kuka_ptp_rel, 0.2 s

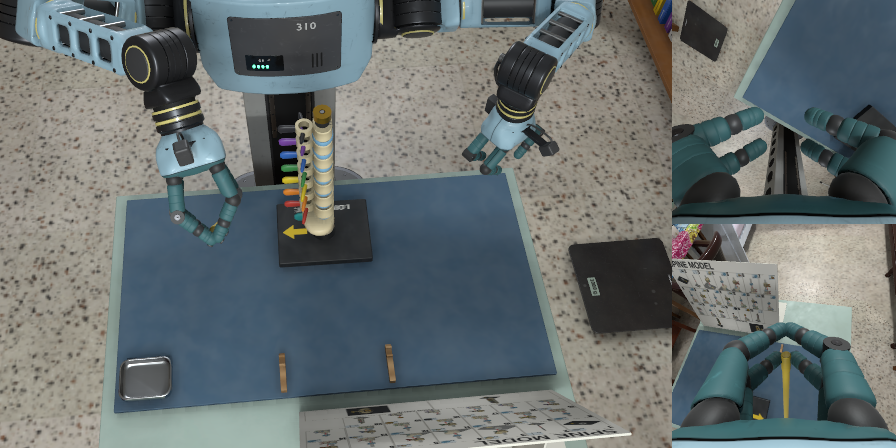R joints 139 33 -107 84 -76 66 -47, 594 -104 396, 69 21 -69, 20 -97 -10, 0, tips 19 -3 130, 19 7 131, -19 13 131, -19 -8 130. L joints 144 84 -121 122 -73 107 -16, 356 347 180, 0 0 -100, 57 -82 0, 35, tips 18 25 110, 19 -25 110, -19 -25 109, -19 25 109. Torso joints 614. Base. Camera 1106 1 1219, -53 5 -85, 8 100 1

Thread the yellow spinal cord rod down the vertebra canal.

R: PTP_REL {A1 -0.73, A2 5.23, A3 5.05, A4 2.40, A5 5.22, A6 -3.85, A7 -12.39}
L: GRIP(35.1)
